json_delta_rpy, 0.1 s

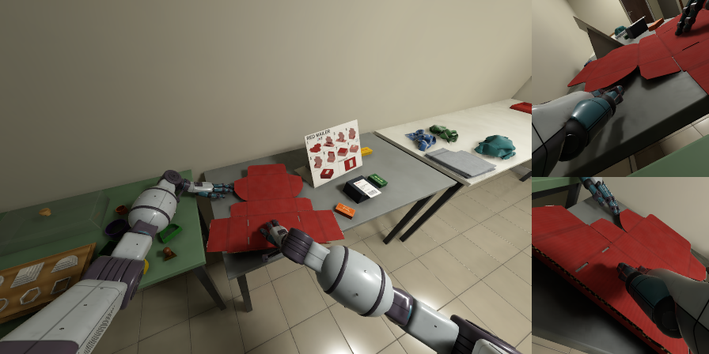R 510 -51 777, -5 -1 -100, 98 21 -6, 35, tips 72 128 92, 37 177 120, 6 190 125. L 800 299 753, 8 -16 -98, -43 89 -17, 36, tips 72 -128 92, 38 -178 119, 6 -190 126. Base. Head 0 42. Camera 156 0 1515, 74 0 -67, 0 -100 0

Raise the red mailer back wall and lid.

{"right": {"grip": 0.17}, "left": {"position": {"x": 0.8, "y": -5.4, "z": 0.2}, "rotation": {"roll": 0.0, "pitch": 0.0, "yaw": -0.3}}}
